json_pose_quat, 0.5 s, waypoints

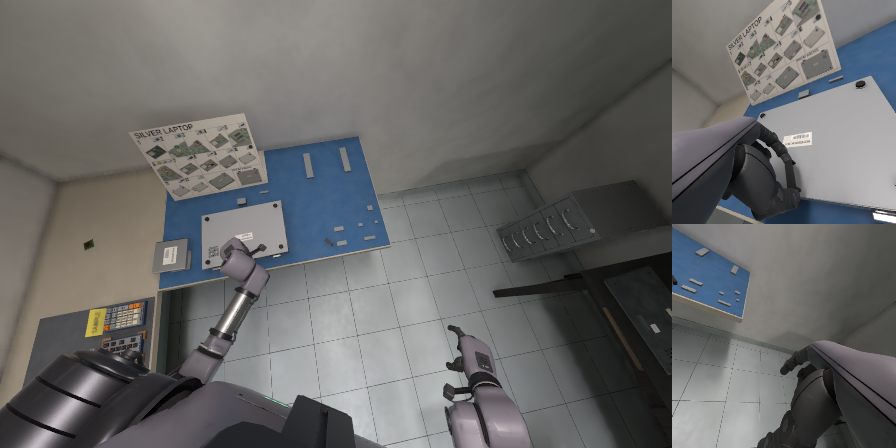R 231 -330 978, 0 0 -100, 100 0 0, 56, tips 15 -2 124, 25 95 126, 5 44 74, -11 40 66, -27 38 60. L 299 408 879, 1 -1 -100, -44 -90 0, 19, tips 14 -24 124, 22 -70 125, 5 -45 63, -12 -43 56, -28 -40 51. Base. Head 19 69. Camera 213 18 1710, 34 12 -93, 32 -95 0
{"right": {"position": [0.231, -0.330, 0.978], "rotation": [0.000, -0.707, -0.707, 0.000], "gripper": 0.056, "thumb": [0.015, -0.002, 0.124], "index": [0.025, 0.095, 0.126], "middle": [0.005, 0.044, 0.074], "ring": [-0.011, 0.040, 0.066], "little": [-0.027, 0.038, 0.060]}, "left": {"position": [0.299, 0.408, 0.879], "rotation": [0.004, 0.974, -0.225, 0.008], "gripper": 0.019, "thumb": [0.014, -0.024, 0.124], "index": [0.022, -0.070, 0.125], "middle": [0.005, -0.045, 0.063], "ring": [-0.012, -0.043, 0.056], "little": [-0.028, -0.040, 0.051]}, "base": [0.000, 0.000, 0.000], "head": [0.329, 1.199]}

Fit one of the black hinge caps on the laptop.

{"right": {"position": [0.231, -0.331, 0.978], "rotation": [0.000, -0.709, -0.705, -0.002], "gripper": 0.055, "thumb": [0.014, -0.001, 0.124], "ring": [-0.012, 0.040, 0.066], "little": [-0.027, 0.038, 0.059]}, "left": {"position": [0.248, 0.465, 0.879], "rotation": [0.000, 0.995, 0.103, -0.001], "gripper": 0.003, "thumb": [0.020, -0.050, 0.117], "index": [0.021, -0.044, 0.116], "little": [-0.027, -0.039, 0.052]}}
